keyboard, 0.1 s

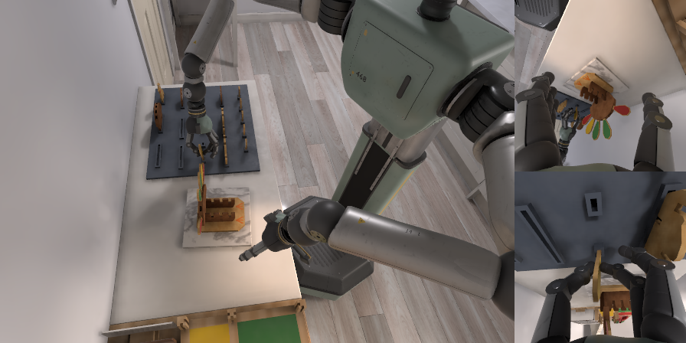R -166 893 724, 5 93 -36, 99 -1 12, 3, tips 0 -14 145, 23 35 147, 0 6 143, -23 34 147. L 49 770 338, -31 91 29, -69 0 -72, 126, tips 0 76 145, 23 -74 147, 0 -74 147, -23 -74 147. Base. Camera 954, 3 81 58, 100 -4 0

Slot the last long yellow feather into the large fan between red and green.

R> x3 thumb 0 2 -1
